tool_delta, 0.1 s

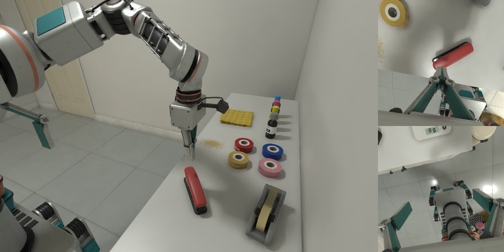R -330 233 263, 0 100 0, -42 0 -91, 144. L -7 370 469, -1 100 1, -42 0 -91, 0. Camera 494, -1 50 87, 100 3 0

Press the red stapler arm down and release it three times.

R500500500500500500501 L501501514500501500500
